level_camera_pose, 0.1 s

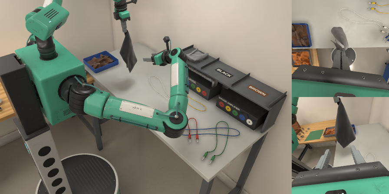R 19 721 1214, -67 38 63, 69 3 72, 59. L -125 635 1375, 9 100 4, 47 -1 -88, 2. Base. Camera 1891, 0 64 77, 100 0 0
R505680553433538563569503572059 L469659594509600504547499412002 B500500500

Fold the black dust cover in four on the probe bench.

R504684554430531565569503573059 L469660594508600505561499420000
